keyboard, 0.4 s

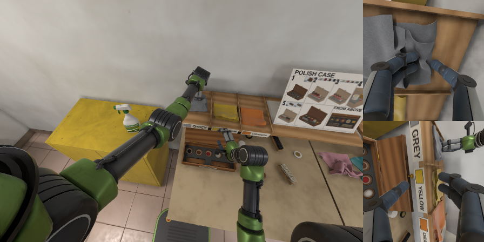R 199 641 373, -22 41 89, 6 -90 43, 52, tips 0 -35 145, 12 34 147, -12 34 147. L 109 664 695, 1 100 7, 15 -8 99, 23, tips 0 22 145, 12 -19 146, -12 -18 146. Base. Camera 1811, 0 80 59, 100 0 0

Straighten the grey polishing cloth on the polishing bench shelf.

L> a3 s23 z5 index 0 -1 1 middle 0 -2 0
